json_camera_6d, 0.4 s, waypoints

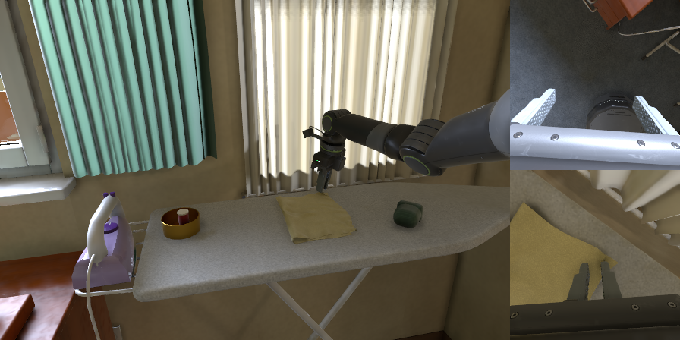R 203 49 1024, -10 86 50, 64 -33 69, 16. L -347 339 405, 5 93 36, 57 -32 75, 110. Camera 1342, -5 -93 -36
{"right": {"position": [0.203, 0.049, 1.024], "rotation": [-0.759, -0.390, 0.522, 0.644, -0.327, 0.691], "gripper": 0.016}, "left": {"position": [-0.347, 0.339, 0.405], "rotation": [-0.817, -0.171, 0.550, 0.574, -0.318, 0.754], "gripper": 0.110}}

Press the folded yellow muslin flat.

{"right": {"position": [0.193, 0.068, 1.020], "rotation": [-0.758, -0.389, 0.523, 0.644, -0.326, 0.692], "gripper": 0.016}, "left": {"position": [-0.348, 0.339, 0.405], "rotation": [-0.817, -0.172, 0.550, 0.574, -0.319, 0.754], "gripper": 0.110}}
